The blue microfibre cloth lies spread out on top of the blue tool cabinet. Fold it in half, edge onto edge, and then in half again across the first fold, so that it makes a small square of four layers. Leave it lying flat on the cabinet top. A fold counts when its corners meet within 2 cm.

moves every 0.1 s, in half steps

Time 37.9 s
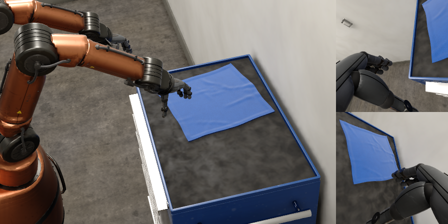C541 R479763561499600500555500584081t513490603i518589604m503590605r489590602e407676514 L432780649500600500445500416081t513510603i518411604m503411605r489410602e356698598

hold
Rm500499500
Ri498500500m500484499r500491501
Ri496500500m500463488r500464495
Ri496500500m501453468r502446473
Ri497500500m502464463r502456456
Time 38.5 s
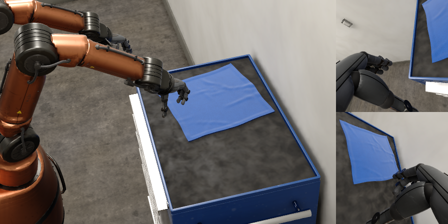C541 R479763561499600500555500584065t513490603i514589604m504545585r490543588e407676514 L432780650500600500445500416081t513510603i518411604m503411605r489410602e356698598

Rm501484473r502480460
Rm501496488
Rm500499494
Rt500501500i500499500m500500496r500500498
R506510511500498500500t500505502i500495502r500500498
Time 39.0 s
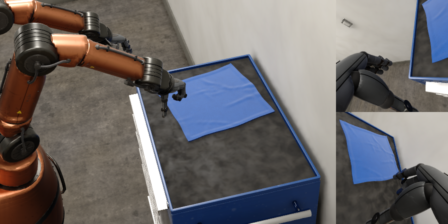C541 R479763561499600500555500584060t513490603i513588604m505537564r491534556e407676514 L432780650500600500445500416081t513510603i518411604m503411605r489410602e355698598

R519528527500496500500t500521504i500479504m500500497r500500497
R533546546500494500500t500504501i500497501m500500499r500500499 L500500500
R542558561500494500500i500501499
R546564566501492498500t500498499i500503499
R546566566499492497500t500517501i500483501m500500499r500500499
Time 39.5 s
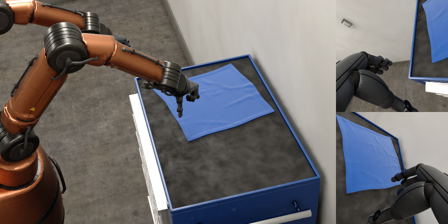C541 R489778575499600500549500587048t513498605i513580606m505537562r491534555e421685526 L432780650500600500445500416081t513510603i518411604m503411605r489410602e356698598

R546568566499492497500t500503499i500496499m500500501r500500501
R547568571501492498500t500501499
R547568569501492498500i500505498
R547568569500492500500t500501500i500497500
R545568568500492500500t500503499i500493500
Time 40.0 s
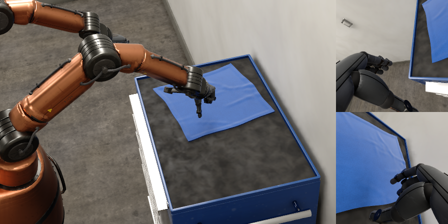C541 R502797594499600500542501591039t513504605i513573605m505537563r491534556e436704541 L432780649500600500445500416081t513510603i518411604m503411605r489410602e356698598

R545568568501492498500
R538568555501492498500t500503500i500496500
R524568536t500504500
R512560518501498498500t500505500i500495500m500500499
R504548506t501519498i501481497m500500498r500500498
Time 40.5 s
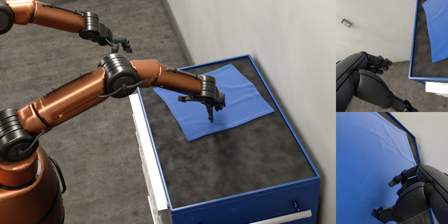C541 R509815605499600500538500592029t513510604i513566605m505537562r491534556e444727552 L432780650500600500445500416081t513510603i518411604m503411605r489410602e356698598

R500528500t500507500i500493500m500500499r500500499
R498510499t500498500i500506500m500500501r501500500
Rr500500501
hold
hold
hold
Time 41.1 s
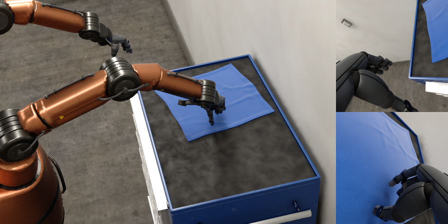C541 R509817605500600500538500592028t513511604i513568605m505537563r491534555e445730552 L432780650500600500445500416081t513510603i518411604m503411605r489410602e356698598

R500500500
R500504500
R500510500
R500512500
R500510500
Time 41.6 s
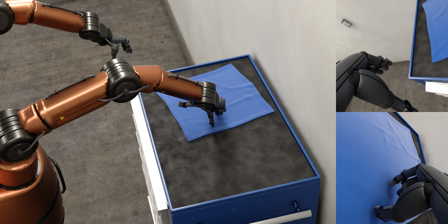C541 R509820605500600500538500592029t513511604i513568605m505537563r491534555e445731552 L432780649500600500445500416081t513510603i518411604m503411605r489410602e356698598

R498510499
R498510499
R500498500
hold
R500500500
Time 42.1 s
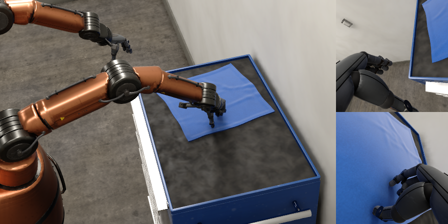C541 R509820605500600500538500592029t513511604i513568605m505537563r491534555e445732552 L432780650500600500445500416081t513510603i518411604m503411605r489410602e356698598

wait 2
Ri499499501
hold
R498500499
Rt500500501
R500502489
R502502475
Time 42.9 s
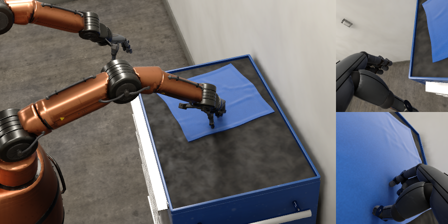C541 R509820604500600500538500592029t513511605i512568606m505537563r491534555e445731551 L432780650500600500445500416081t513510603i518411604m503411605r489410602e356698598

R504502458
R508502445t499499500
R508502438
R506502438
R506502438i501499499
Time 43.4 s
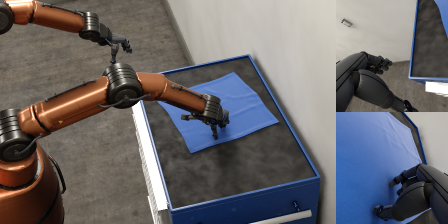C541 R511820589500600500538500592028t512512605i512568606m505537563r491534555e447728542 L432780649500600500445500416081t513510603i518411604m503411605r489410602e356698598

R506502438
R506502438
R506502438
R508502438t500499499
R508502438
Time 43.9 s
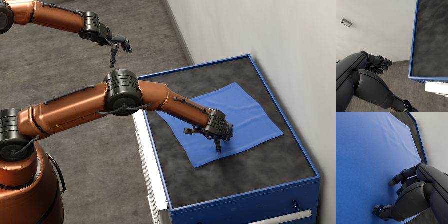C541 R513820573500600500538499592028t512512604i513568605m505537563r491534555e449726532 L432780649500600500445500416081t513510603i518411604m503411605r489410602e356698598

R506502438t500498499
R506500438i499499500
R506500438
R506502438
R508502438i500499501
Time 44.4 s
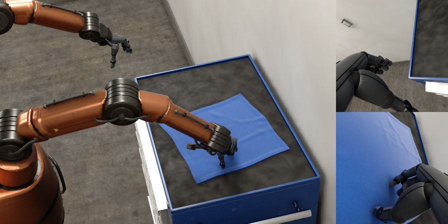C541 R514820558500600501538499592029t512510604i512567605m505537563r491534555e449726522 L432780649500600500445500416081t513510603i518411604m503411605r489410602e356698598

R507502440t500500501
R505502446497500501500
R504502454t501500501
R504502469
hold
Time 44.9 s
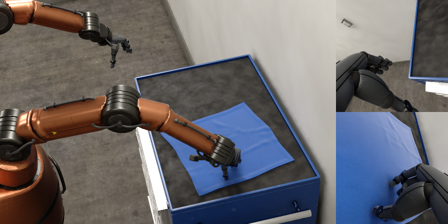C541 R516820545500600500538500592029t513511605i512568606m505537563r491534555e449727517 L432780649500600500445500416081t513510603i518411604m503411605r489410602e356698598

hold
R498504499
R500500500500500500500
R500486500i501499499
R500468500
R500456515
